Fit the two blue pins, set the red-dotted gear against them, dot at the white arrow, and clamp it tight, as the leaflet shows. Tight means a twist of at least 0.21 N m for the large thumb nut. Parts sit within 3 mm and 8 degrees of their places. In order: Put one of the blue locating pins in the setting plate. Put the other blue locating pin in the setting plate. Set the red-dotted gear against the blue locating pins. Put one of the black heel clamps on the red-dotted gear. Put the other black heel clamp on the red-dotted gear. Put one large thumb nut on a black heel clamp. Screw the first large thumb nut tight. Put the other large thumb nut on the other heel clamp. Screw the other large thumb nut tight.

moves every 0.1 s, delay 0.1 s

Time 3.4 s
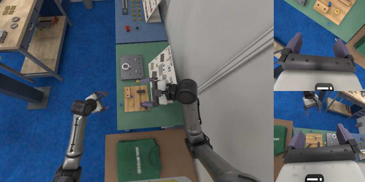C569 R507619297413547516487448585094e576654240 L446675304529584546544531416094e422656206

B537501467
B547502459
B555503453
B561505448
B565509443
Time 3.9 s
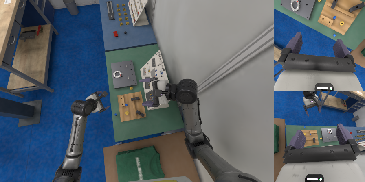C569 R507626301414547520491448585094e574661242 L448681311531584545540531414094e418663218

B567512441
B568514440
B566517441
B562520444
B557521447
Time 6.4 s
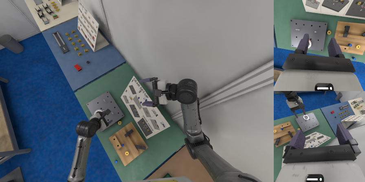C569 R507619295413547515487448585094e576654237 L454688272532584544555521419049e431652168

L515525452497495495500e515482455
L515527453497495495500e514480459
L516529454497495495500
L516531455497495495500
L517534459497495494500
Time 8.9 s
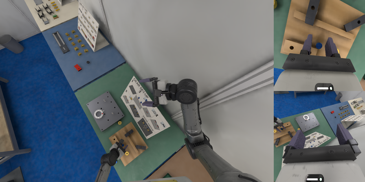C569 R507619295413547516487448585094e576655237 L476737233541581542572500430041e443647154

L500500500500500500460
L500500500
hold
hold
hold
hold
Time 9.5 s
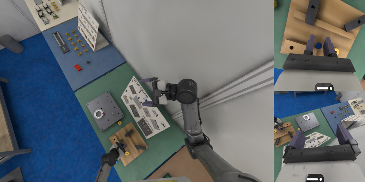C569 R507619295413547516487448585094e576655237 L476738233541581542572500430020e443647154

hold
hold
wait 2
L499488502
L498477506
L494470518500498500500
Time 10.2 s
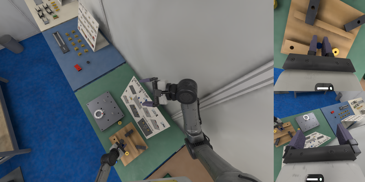C569 R507619295413547516487448585094e576655237 L476734234541581542572500430017e444645152

L490470531500496500500e506503504
L485474543500496500500
L483480547500496500500
L483485549500496500500
L483489549500496500500
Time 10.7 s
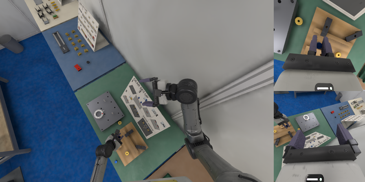C569 R507619295413547516487448585094e576655237 L469721253538581545576500435017e447650160

L482493550500496500500e496515538
L482495551500496500500e495514541
L482497551500496501500e495513543
L482498550500496500500
L481500550500496500500
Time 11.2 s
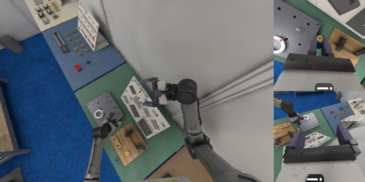C569 R507620295413547516487448585094e576655237 L460719279535581547581500441017e444658182

L482502551500496500500
L483504551500495501500
L483507549500496501500
L482510547500496500500e491499549
L483513544500496500500e490496548
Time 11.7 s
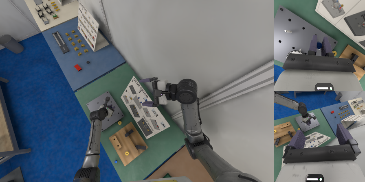C569 R507619295413547516487448585094e576655237 L450721306531581549585500447017e441659208

L487516535500497500500
L492518525500497500500
L495517513
L498515505
L499510500
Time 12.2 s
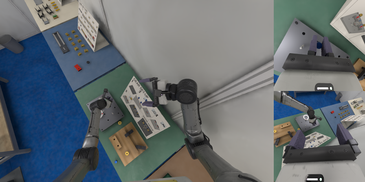C569 R507619295413547516487448584094e576655237 L445730320529581551587499451017e439657224

L500504500
hold
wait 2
L500500499
hold
L500500499
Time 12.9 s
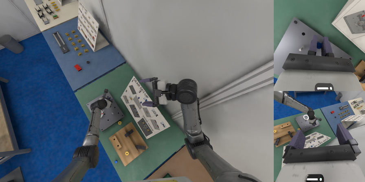C569 R507619295413547516487448585094e576655237 L445731320529581551587500451017e439656224

L500500499
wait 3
L501503500
L501506499
L501506500
L500506500
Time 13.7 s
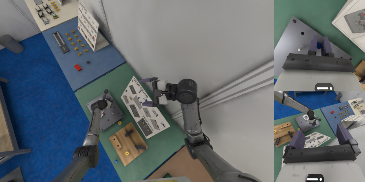C569 R507619295413547516487448585094e576655237 L445733320529581551587500451017e440656225

L500506501
L500508500
L500508499
L500506499500500500500
L500504499
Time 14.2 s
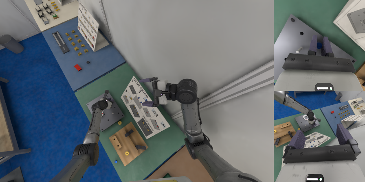C569 R507619295413547516487448585094e576655237 L445737320529581551587500451017e439656227

hold
hold
L500500499500500500510
hold
hold
hold
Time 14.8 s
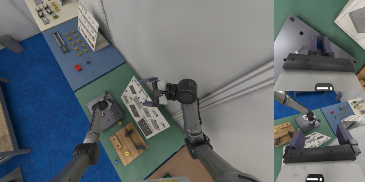C569 R507619295413547516487448585094e576655237 L445737320529581551587500451023e439656227

L500500500
L500500501
L500497500
L501484497500501500500
L501471490500502500500
L502470474500504500500e496509457
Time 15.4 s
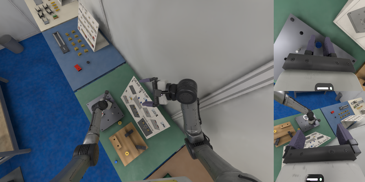C569 R507619295413547516487448584094e576655237 L445733319529581551587500450027e440657222

L504476459500507500513e493507448
L505484449500509500500e492504446
L506488447500509500500e491501447
L506492446500509499500
L506494445500509499500
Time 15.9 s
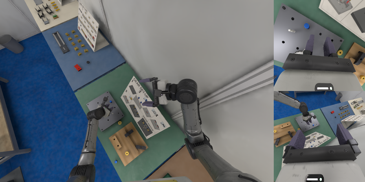C569 R507620295413547515487448585094e576655237 L448722296535581547580500440040e436659194

L506496446500509500500
L506497446500509500500
L506498445500509499500e487487455
L506499445500509499500e486485457
L507500446500508500500e488483459
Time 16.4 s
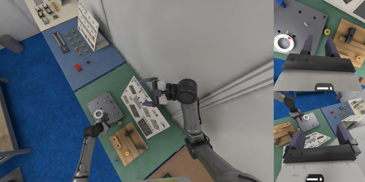C569 R507619295413547515487448585094e576655237 L451720267543581541569500428040e431653170

L507501446500508500500
L507502446500509500500
L506503446500509500500
L508504446500509500500
L508505447500509500500
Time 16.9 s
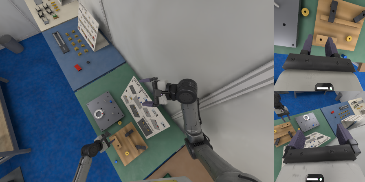C569 R507619295413547515487448585094e576655237 L455721239548581534557500418040e425642151

L508507447500508500500
L508508447500508499500
L509511449499508499500
L509513455499508500500
L509516466500506500500
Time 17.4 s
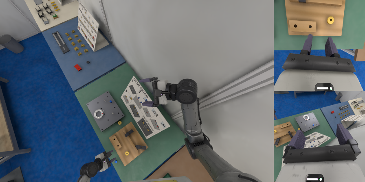C569 R507619295413547515487448585094e576655237 L459725212553581526544500410040e421633140

L508516478500504500500e496500501
L505511490
L502505497
hold
hold
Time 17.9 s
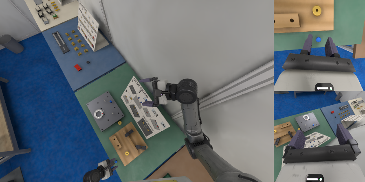C569 R507619295413547516487448585094e576655237 L462731203554581523539500408040e420633140

hold
hold
hold
L500500501
L500500502
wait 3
L505506501
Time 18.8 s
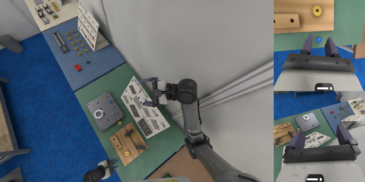C569 R507619295413547516487448585094e576655237 L462731204554581523539500408040e420633141

L509512503500501500500
L509515503
L505515502
L502513500
L501510500
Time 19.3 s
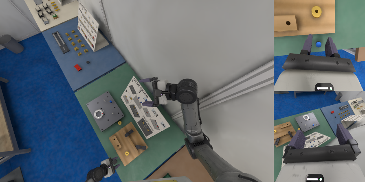C569 R507619295413547516487448585094e576655237 L465737205554581522539500408040e423638145

L500506500
L500503500
hold
hold
L500500499500500500460
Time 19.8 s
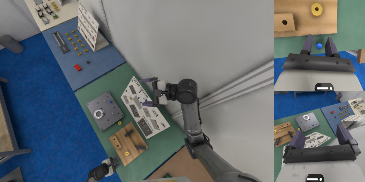C569 R507619295413547516487448585094e576655237 L465739205554581523539500408040e423639146

hold
hold
hold
hold
hold
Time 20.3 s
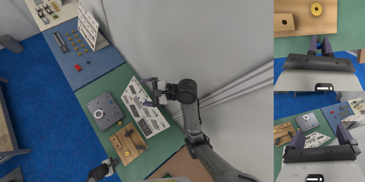C569 R507619295413547516487448585094e576655237 L465740205554581523539500408017e423639146

hold
hold
L499488502
L499476506
L498470518500498500500
L497469532500496500500
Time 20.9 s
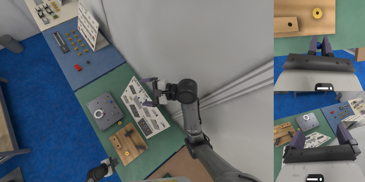C569 R507619295413547515487448585094e576655237 L465731208554581523540500408017e423636143

L497473544500495500500
L496479549501496500500
L496484552501496500500
L494487553500495500500
L495491553500495500500
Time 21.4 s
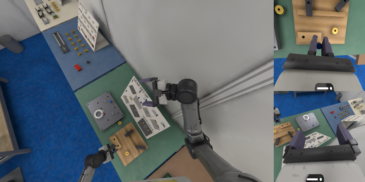C569 R507619295413547516487448585094e576655237 L462721233552581527547500412017e427643150

L495493553500496500500
L495495554500496500500
L495496554500495500500e503518540
L495498554500495500500
L494500553500496500500
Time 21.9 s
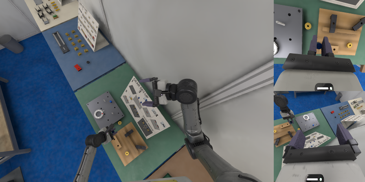C569 R507619295413547516487448584094e576654237 L460718261550581531554500416017e429653170

L494501553501495500500
L495502553500495500500
L495505553500495501500
L495507553500496501500
L495510550500496500500
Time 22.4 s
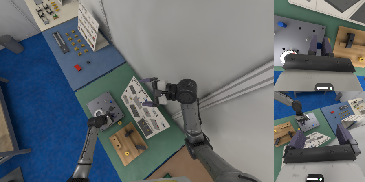C569 R507620295413547516487448584094e576655237 L457721289547581536561500421017e433659195

L495512546500496500500
L496515537500496500500
L497517527501497501500
L498517514
L499515506500499500500
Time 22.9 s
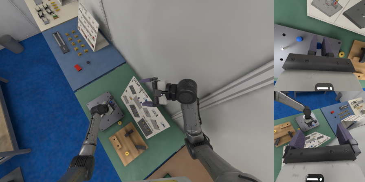C569 R507620295413547516487448584094e576655237 L455729307545581538565500424017e436658214

L499509502
L499504500
hold
hold
hold
L500502500
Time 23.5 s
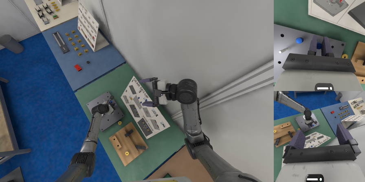C569 R507620295413547516487448585094e576655237 L455732307545581539565500424017e436658216

L500505500
L500507500
L500507500
L500507500
L500506500
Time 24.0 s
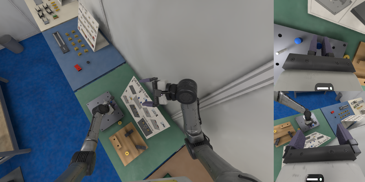C569 R507620295413547516487448585094e576655237 L455735307545581539565500424017e437658218

L500506500
L500506500
L500504500
hold
hold
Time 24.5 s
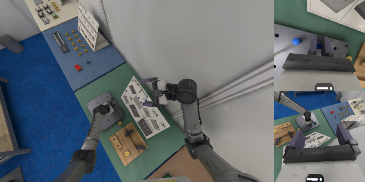C569 R507620295413547516487448585094e576655237 L455737307545581538565500424017e437657220

L500500500500500500510
hold
hold
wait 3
L500494500500503500500
L500482499500508500500e488500495
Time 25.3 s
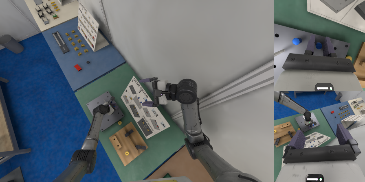C569 R507620295413547516487448585094e576655237 L455737307545581538565500424027e436657220

L499478498500516500500
L498483496500524500500
L497489495500530499540
L496491494500532499540
L494492493500532499540
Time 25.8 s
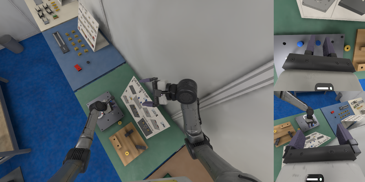C569 R507620295413547516487448585094e576655237 L454729305556581519532500405027e427655225

L493493492500532499540
L492494491500532499540
L491495491500532499540
L490496492500532500540
L489497492499532500538
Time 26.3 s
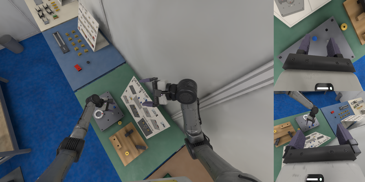C569 R507620295413547516487448585094e576655237 L450726301558580485474501403061e422649237

L489497492499532500500
L489497492499532500500
L489498492500532500500
L488499492500532500500
L488499492499532499500
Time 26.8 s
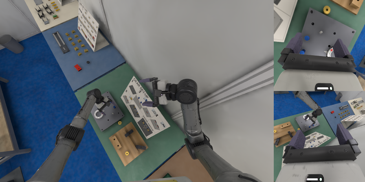C569 R507620295413547516487448584094e576655237 L444724297540580455425500434094e423643249

L487499493499532500500
L487500494500532500500
L487500494500532500500
L487500494499532500500
L487501495499532500500
